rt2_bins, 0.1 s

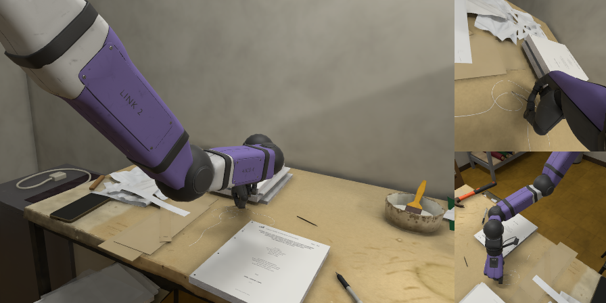R 608 8 16, -6 -4 -100, 79 60 -7, 0, tips 17 41 103, 21 51 102, 7 33 70, -8 29 64, -17 31 56. Camera -202 -356 467, 85 43 -30, 47 -88 5

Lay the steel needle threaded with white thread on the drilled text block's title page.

0 121 122 131 128 128 120 255 128 128 128 128 128 128 128 128 128 128 128 128 128 128 128
